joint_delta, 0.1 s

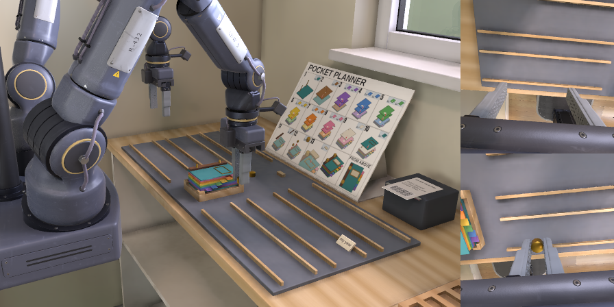R joints -13 30 -6 111 -24 46 25, 423 -173 117, -1 -1 -100, 1 -100 1, 17. L joints -1 18 -8 109 -22 53 7, 413 280 160, -1 0 -100, 1 -100 0, 85. Torso joints 480. Base. Camera -88 -1059 552, 45 82 -35, 88 -48 1

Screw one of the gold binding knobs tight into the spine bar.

R449550522457505515567492 L500499500500500500499500 B500500500
